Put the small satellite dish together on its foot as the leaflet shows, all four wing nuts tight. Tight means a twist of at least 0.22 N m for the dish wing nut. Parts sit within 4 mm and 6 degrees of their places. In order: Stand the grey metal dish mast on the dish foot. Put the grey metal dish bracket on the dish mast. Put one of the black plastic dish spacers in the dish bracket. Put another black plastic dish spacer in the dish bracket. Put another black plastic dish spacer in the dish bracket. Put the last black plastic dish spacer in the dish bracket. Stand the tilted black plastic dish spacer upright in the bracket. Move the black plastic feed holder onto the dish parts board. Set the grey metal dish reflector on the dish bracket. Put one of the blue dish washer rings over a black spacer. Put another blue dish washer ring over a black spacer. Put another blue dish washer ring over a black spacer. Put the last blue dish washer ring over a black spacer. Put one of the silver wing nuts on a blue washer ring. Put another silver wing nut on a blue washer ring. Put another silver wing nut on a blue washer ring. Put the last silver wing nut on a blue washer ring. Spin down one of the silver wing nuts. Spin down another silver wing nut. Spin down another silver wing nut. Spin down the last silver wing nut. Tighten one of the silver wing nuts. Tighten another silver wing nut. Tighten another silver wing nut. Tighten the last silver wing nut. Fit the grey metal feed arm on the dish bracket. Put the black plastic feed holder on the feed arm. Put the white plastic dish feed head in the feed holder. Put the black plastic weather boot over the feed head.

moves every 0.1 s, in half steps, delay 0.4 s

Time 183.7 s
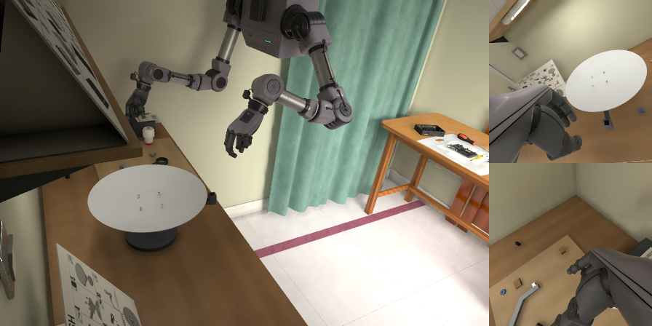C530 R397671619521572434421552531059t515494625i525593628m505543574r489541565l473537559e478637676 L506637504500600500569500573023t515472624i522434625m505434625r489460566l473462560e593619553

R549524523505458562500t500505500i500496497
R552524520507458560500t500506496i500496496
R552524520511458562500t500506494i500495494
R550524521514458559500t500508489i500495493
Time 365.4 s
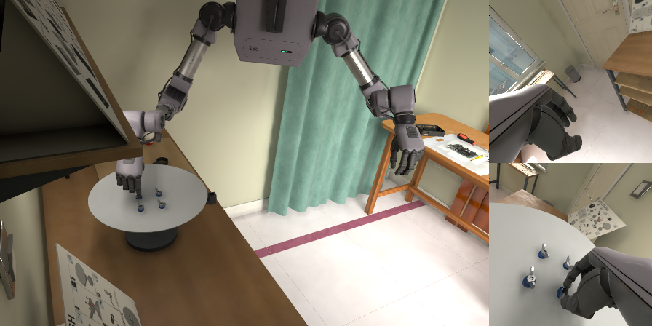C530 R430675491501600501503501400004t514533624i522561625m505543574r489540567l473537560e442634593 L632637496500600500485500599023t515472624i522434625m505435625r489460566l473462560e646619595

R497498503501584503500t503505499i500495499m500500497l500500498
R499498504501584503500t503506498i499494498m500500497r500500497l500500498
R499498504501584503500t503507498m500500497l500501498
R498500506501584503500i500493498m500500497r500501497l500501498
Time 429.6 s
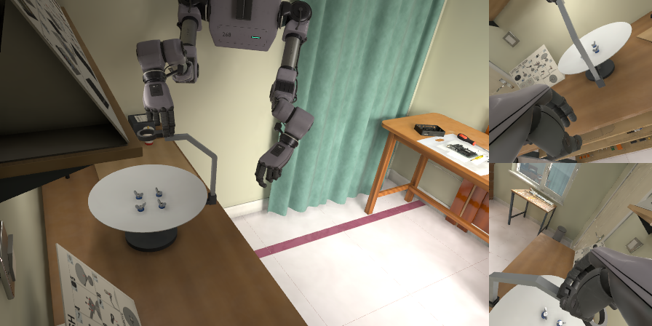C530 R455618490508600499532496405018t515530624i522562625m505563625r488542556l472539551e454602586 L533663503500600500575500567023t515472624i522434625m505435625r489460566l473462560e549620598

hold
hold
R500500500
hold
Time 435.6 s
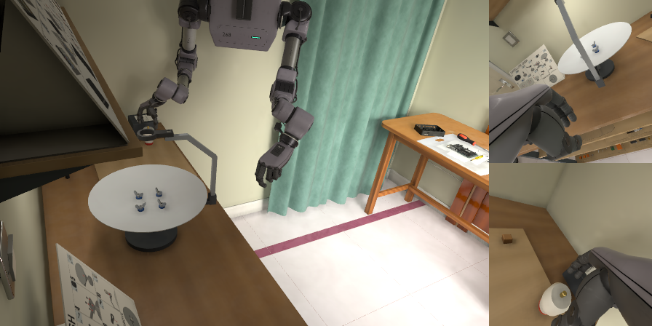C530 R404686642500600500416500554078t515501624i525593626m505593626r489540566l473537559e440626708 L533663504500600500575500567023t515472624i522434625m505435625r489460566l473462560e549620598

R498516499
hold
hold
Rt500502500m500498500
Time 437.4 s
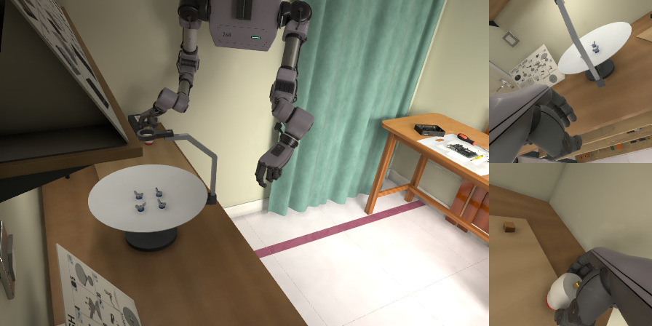C530 R404696643500600500416500554055t515513624i524587626m505579626r489540566l473537559e442628706 L533663504500600500575500567023t515472624i522434625m505435625r489460566l473462560e549620598

Ri500496500
Ri500495500
Ri500495500
Ri500495500
Rt500505500i500498500m500497499
Rt501515498i500495499m500493498r500501498l500500498
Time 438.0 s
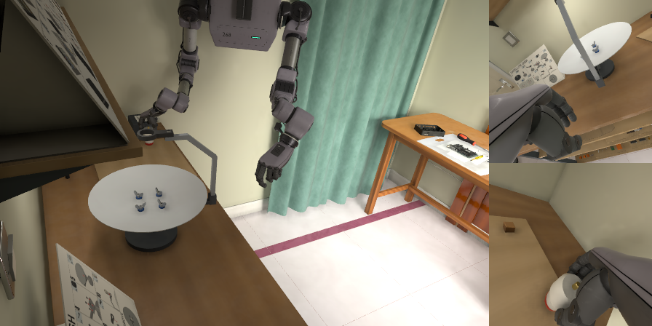C530 R404696643500600500416500554051t515513624i524580625m505577626r489540566l473537559e442628706 L533663504500600500575500567023t515472624i522434625m505435625r489460566l473462560e549620598

Rt502523496i499491498m500489497r500500497
Rt502522496i499490498r500500497l500500497
Rt502522496i499488498m500488497r500500497
R500500500r500500497l500500498
Rr500500497l500500498
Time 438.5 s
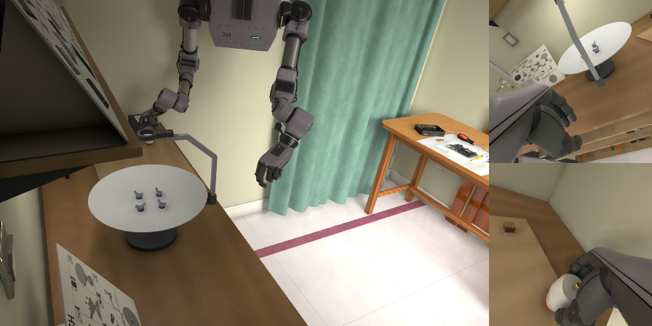C530 R404696643500600500416500554047t515514624i523577625m505576625r489540565l473537558e442628706 L533663504500600500575500567023t515472624i522434625m505435625r489460566l473462560e549620598

R500494500r500501497l500500498
R500470496
R499442485500496500500r500501497l500501498
R503424458500484500500
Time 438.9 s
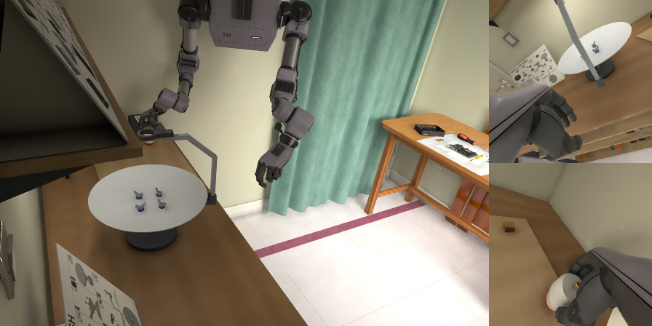C530 R404697643500600500416500554046t515515624i523577625m505575625r489540561l473537556e442628706 L533663504500600500575500567023t515472624i522434625m505435625r489460566l473462560e549620598

R511420430499474502500
R517424410497470501500t501522496r500501499l500501498
R518432402498468499500
R516434399498468499500
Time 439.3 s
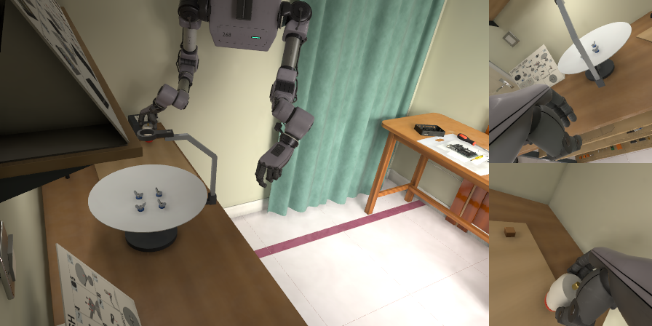C530 R404688640500600500414500551046t515515624i523577625m505575625r488541557l473538553e442628706 L533663504500600500575500567023t515472624i522434625m505435625r489460566l473462560e549620598

R517434397497470501500
R518436396497470501500
R517440397498470499500
R515442399498470499500
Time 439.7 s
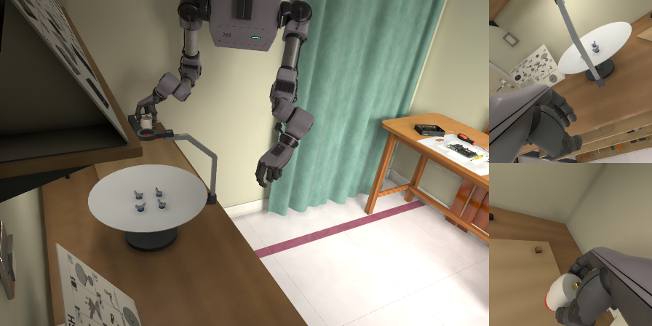C530 R407674623500600499406500533046t515515624i523576625m505575625r488542556l472539551e447635695 L533663504500600500575500567023t515472624i522434625m505435625r489460566l473462560e549620598

R516438395496470499500
R516436395496468499500
R516436399498470499500
R516436395498468499500
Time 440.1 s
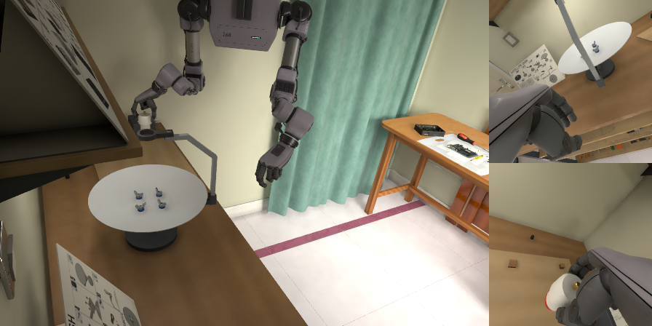C530 R410660601500600498401501511046t514515624i523576625m505575625r488542556l472539551e453641674 L533663504500600499575500567023t515472624i522434625m505435625r489460566l473462560e549620598

R517436393496468499500
R519434392496468499500
R523434393498470499500
R527438395500472500500
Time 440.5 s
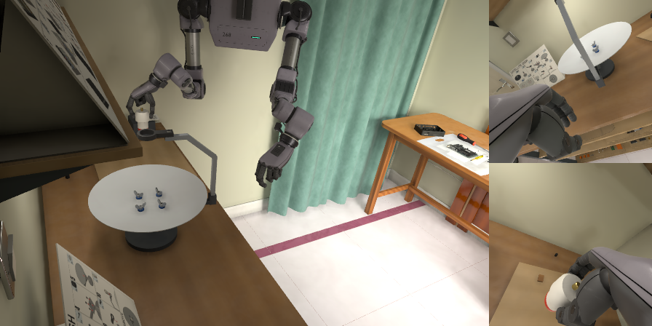C530 R414646579502600497401501488046t514515624i523576625m505575625r488542556l472539551e456641649 L533663504500600500575500567023t515472624i522434625m505435625r489460566l473462560e549620598

R530438396502472501500
R533436401501474503500
R534436404501476503500t503522496r500501500l500501500
R537436401501476503500
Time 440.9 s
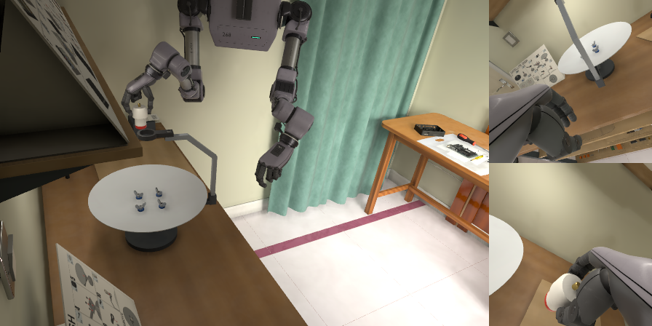C530 R418631553503600497407502463046t514515624i523576625m505575625r488542556l472539551e458633620 L533663504500600499575500567023t515472624i522434625m505435625r489460566l473462560e549620598

R537438401500474504500
R538438399500474504500
R538440399499474502500
R537444396500474500500
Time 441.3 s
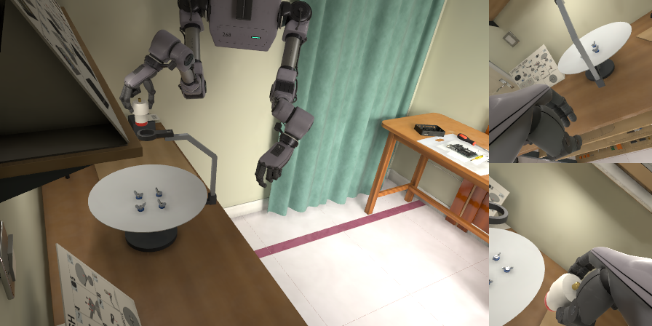C530 R425619533502600499415502447046t514515624i523576625m505575625r488543556l472539551e460623606 L533663504500600500575500567023t515472624i522434625m505435625r489460566l473462560e549620598

R537450394498472499500
R537460394496470499500
R534476404496472499500
R519506437496482499500
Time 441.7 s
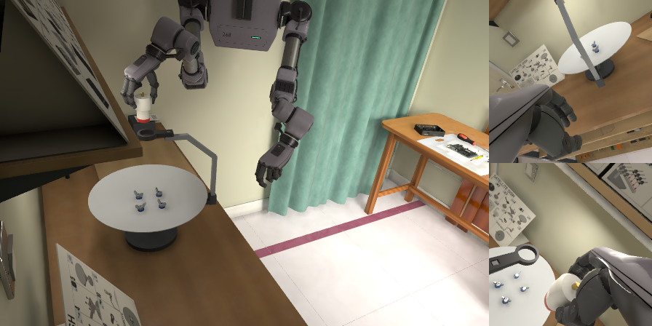C530 R432606512500600501427501432046t515515624i523576625m505574625r488543556l472540551e462606590 L533663504500600500575500567023t515472624i522434625m505435625r489460566l473462560e549620598

R506530472496492499500
R501530492
hold
hold
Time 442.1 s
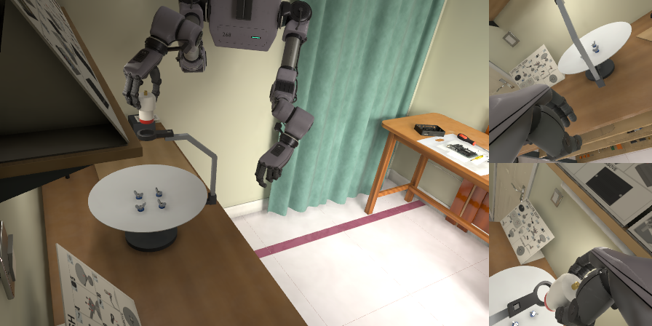C530 R440597489500600501443501418046t515515624i523576625m505574625r488543556l472540551e461587580 L533663504500600499575500567023t515472624i522434625m505435625r489460566l473462560e549620598

hold
hold
hold
R499502504
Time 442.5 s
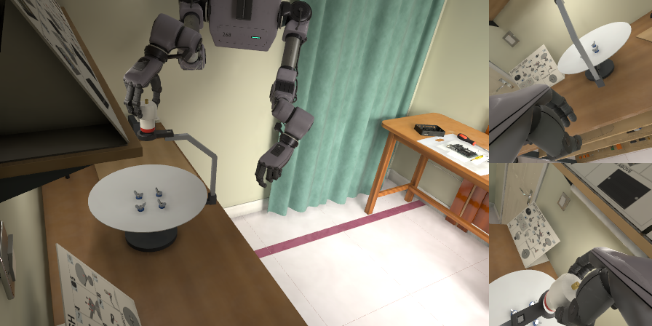C530 R441601486500600500446500416046t515515624i523576625m505574625r488543556l472540551e461587579 L533663504500600500575500567023t515472624i522434625m505435625r489460566l473462560e549620598

R496504505
R496506505t501522496
R497506503
R497504501
hold
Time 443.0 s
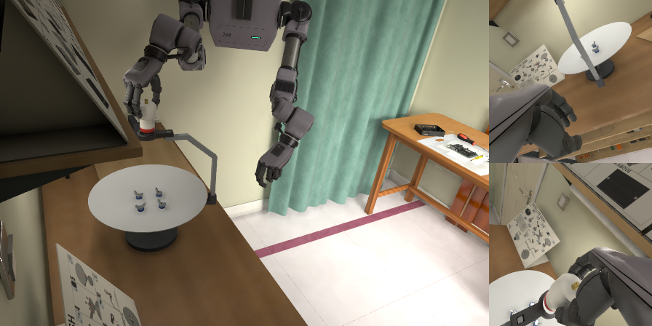C530 R441601486500600500446500416046t515515624i523576625m505574625r488543556l472540551e461587580 L533663504500600500575500567023t515472624i522434625m505435625r489460566l473462560e549620598

hold
hold
R503500499
R503500497
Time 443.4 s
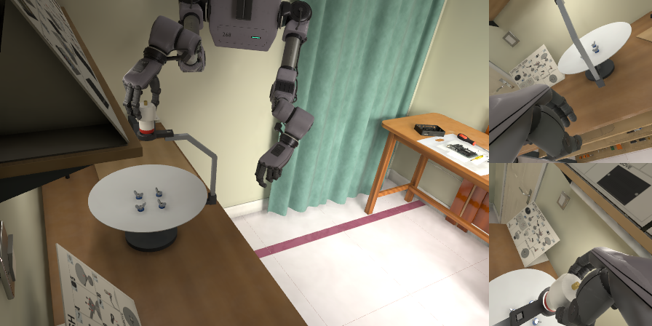C530 R440603487500600500446500416045t515515624i523576625m505574625r488543556l472540551e461589580 L533663504500600500575500567023t515472624i522434625m505435625r489460566l473462560e549620598

hold
hold
R500502500
hold
R500504500
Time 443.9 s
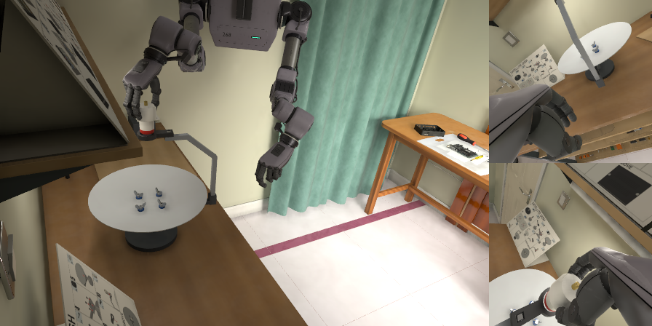C530 R440603486500600500446500416045t515515624i523576625m505574625r488543556l472540551e461589580 L533663504500600500575500567023t515472624i522434625m505435625r489460566l473462560e549620598

R498504499
R500506500
R500510500
R500512500
R500510500
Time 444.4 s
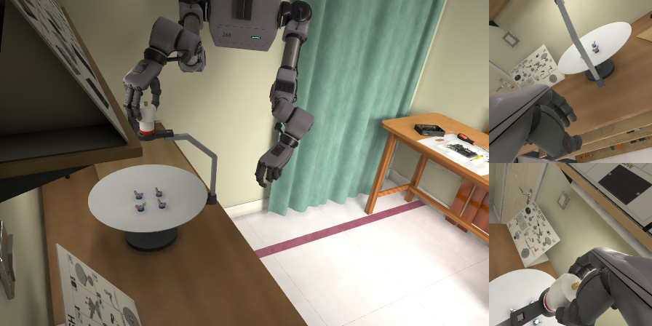C530 R441603486500600500446500416045t515515624i523576625m505574625r488543556l472540551e461589580 L533663504500600500575500567023t515472624i522434625m505435625r489460566l473462560e549620598

R500510500
R500512500
R500512500
R501510498
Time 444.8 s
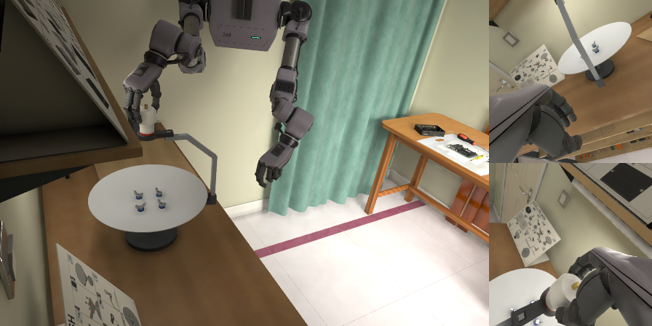C530 R440605486500600500446500416045t515515624i523576625m505574625r488543556l472540551e461590581 L533663504500600500575500567023t515472624i522434625m505435625r489460566l473462560e549620598

R501510498
R500510500
R500510500
R500510500
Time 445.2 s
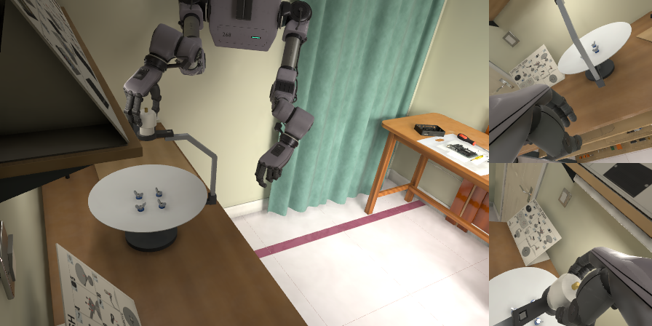C530 R440608486500600500446500416045t515515624i523576625m505574625r488543556l472540551e461591581 L533663504500600500575500567023t515472624i522434625m505435625r489460566l473462560e549620598

R500508500
hold
hold
R499500497
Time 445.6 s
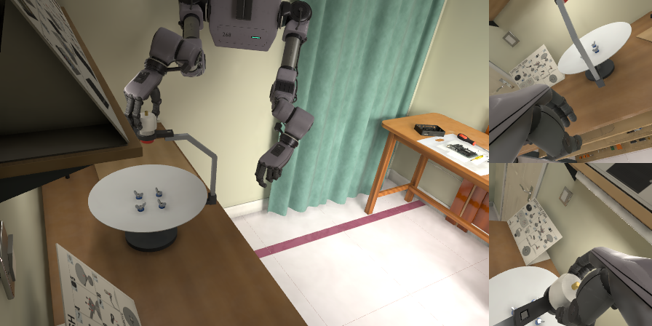C530 R441610486500600500446500416045t515515624i523576625m505574625r488543556l472540551e461592582 L533663504500600500575500567023t515472624i522434625m505435625r489460566l473462560e549620598

R501502498
R501502498
R501502496
hold
hold
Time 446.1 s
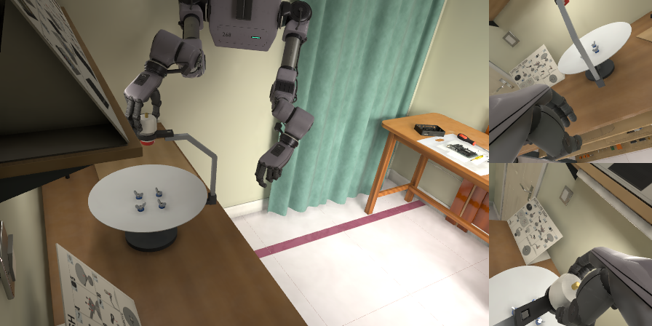C530 R441612486500600500446500416045t515515624i523576625m505574625r488543556l472540551e461593582 L533663504500600500575500567023t515472624i522434625m505435625r489460566l473462560e549620598

hold
R500500500
R500504500
R500506500
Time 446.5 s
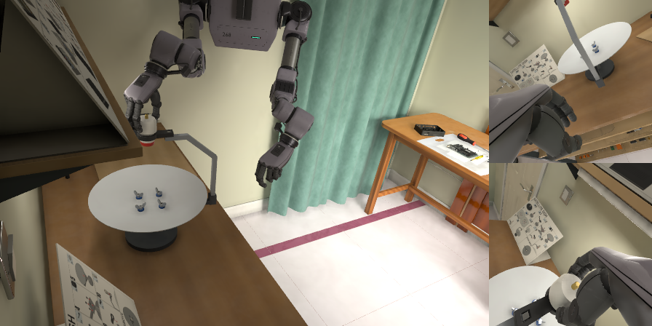C530 R441612485500600500446500416045t514515624i523576625m505574625r488543556l472540551e461592582 L533663504500600500575500567023t515472624i522434625m505435625r489460566l473462560e549620598

R500506500
R500504500
hold
R500500500
R500500500
hold
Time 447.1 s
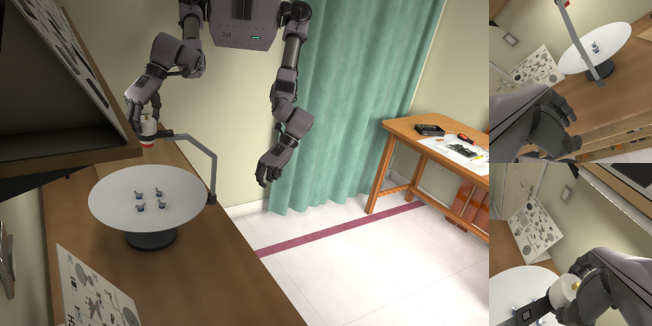C530 R441613485500600500446500416045t514515624i523576625m505574625r488543556l472540551e461593582 L533663504500600500575500567023t515472624i522434625m505435625r489460566l473462560e549620598

hold
hold
hold
R500500500
hold
R501500498
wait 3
R500500500t501512499i500494500m500495499
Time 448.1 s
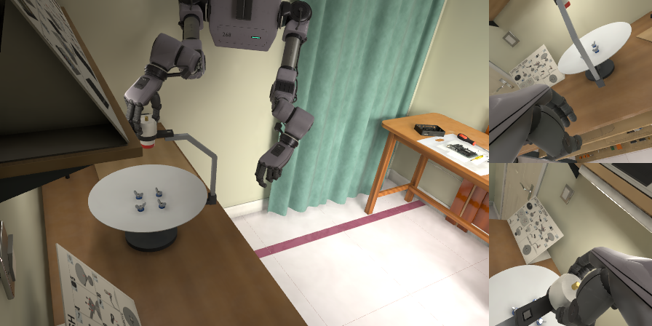C530 R441614486500600500446500416045t515515624i523576625m505574625r488543556l472540551e461593582 L533663504500600500575500567023t515472624i522434625m505435625r489460566l473462560e549620598

Rt500499500i500499500m500499500
Ri500501500m500501500
hold
Rt501500500i500501500m500501500
Rt500499500i500501500m500501500
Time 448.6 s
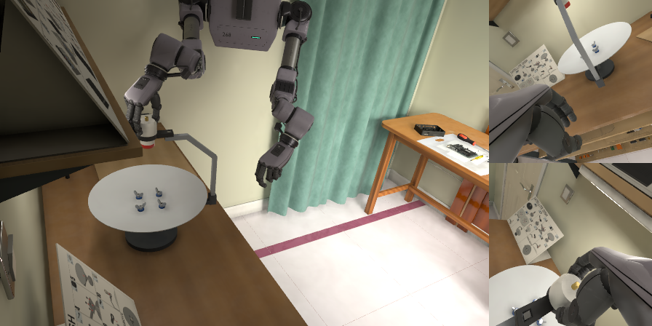C530 R441614485500600500446500416046t514515624i523576625m505574625r488543556l472540551e461593582 L533663504500600500575500567023t515472624i522434625m505435625r489460566l473462560e549620598

Rt500496500i500505500m500505500
Rt500492500i501508500m500510500r500498504l500499504
Rt500491500i501511500m500512500r500499505
Rm500510500r500499505l500499504
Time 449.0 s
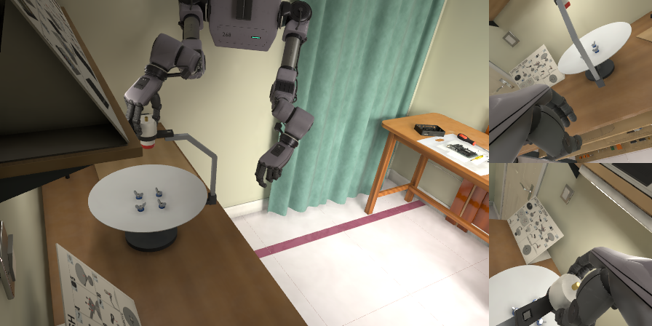C530 R441614485500600500446500416050t515513624i523578625m505576625r488543556l472540551e461593582 L533663504500600500575500567023t515472624i522434625m505435625r489460566l473462560e549620598

Rr500499505l500499504
Rt501499500r500499505l500499504
R500484500r500499504
R499454502r500499502l500499502
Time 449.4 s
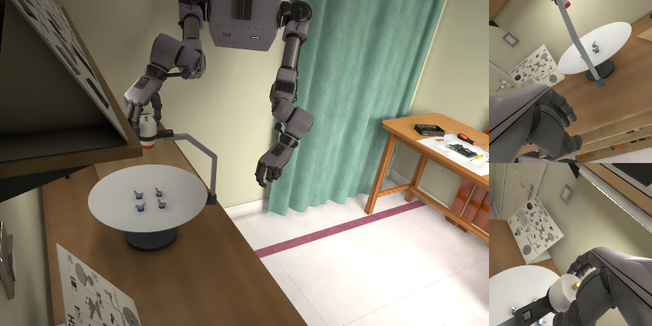C530 R441614485500600500446500416068t514504624i524588625m505587626r488542560l473539554e461593582 L533663504500600500575500567023t515472624i522434625m505435625r489460566l473462560e549620598

R482438513t500501500i500499500
R456448531500504500500t500507500i500496500m500497499
R429486548503508499500t500501500i500498500m500499500
R412532557503508499500t500503500i500497500m500496500
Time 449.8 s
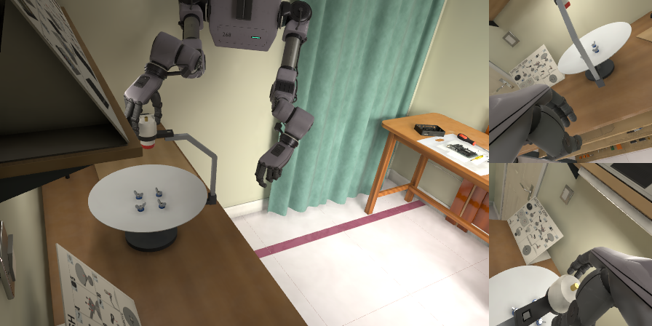C530 R441609486500600500446500416073t515503624i524590625m505591626r489540566l473538559e461591581 L533663504500600500575500567023t515472624i522434625m505435625r489460566l473462560e549620598

R407562559500508500500t500504500i500496500m500495500
R414570558500506500500m500495500
R420572553502506501500t500504500i500495500m500495500
R419576555502506501500t500501500i500499500m500499500
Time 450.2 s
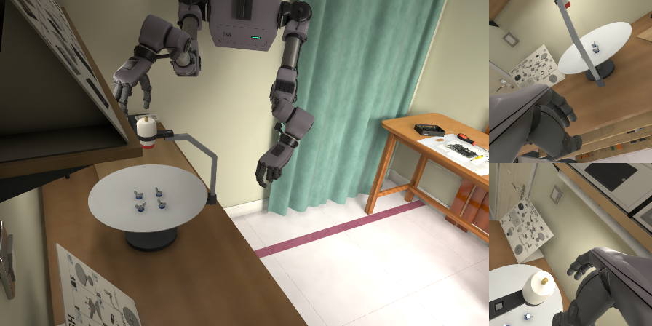C530 R427606495501600500442500419068t515506624i524587625m505589625r489540566l473537560e453598584 L533663503500600500575500567023t515472624i522434625m505435625r489460566l473462560e549620598

R419578562500506500500t500507500i500496500m500496500r500500499l500500499
R421576562500506500500t500501500i500499500m500499500r500500501l500501500
R419576562502506501500t500503500i500495500m500495500r500500501
R420572560500506500500t500504500i500495500m500495500r500500501l500500501
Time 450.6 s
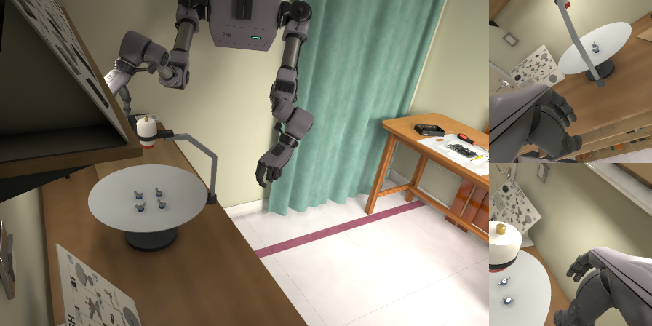C530 R409622507500600500438500421058t515510624i524582625m505583625r489540566l473537560e441613595 L533663503500600500575500567023t515472624i522434625m505435625r489460566l473462560e549620598

R420576560500506500500m500495500
R423574557500506500500t500504500i500496500m500495500
R423576557500506500500t500504500i500495500m500495500
R423578558499506502500t500504500m500496500
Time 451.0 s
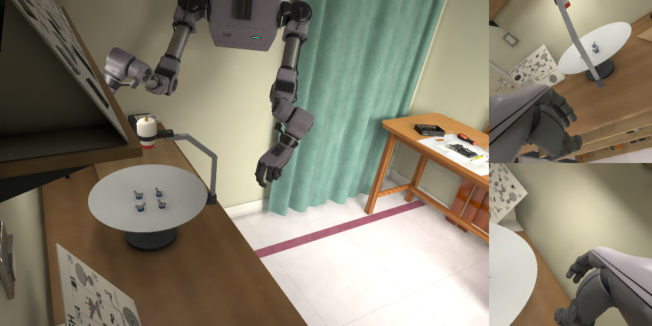C530 R394636519500600500435501424051t515513624i523579625m505580625r489540566l473538559e430621607 L533663504500600500575500567023t515472624i522434625m505435625r489460566l473462560e549620598

R424584561t500504500i500497500m500497500
R426582562500504500500t500504500i500498500r500500499l500500499
R420582564502506501500t500510498i500495499m500495499r500500497l500500498
R419578562500506500500t499500500i500499500m500499500r500500499l500500499
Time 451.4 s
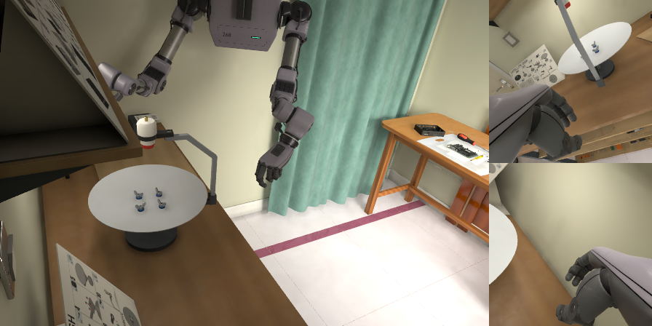C530 R377653532500600501432501427040t515519625i523573625m505573625r489540566l473538560e416627624 L533663504500600500575500567023t515472624i522434625m505435625r489460566l473462560e549620598

R421578558500504500500t500499500i500501500m500501500r500500501
R424578559500504500500t500496501l500500501
R433582554497506501500
R442590547
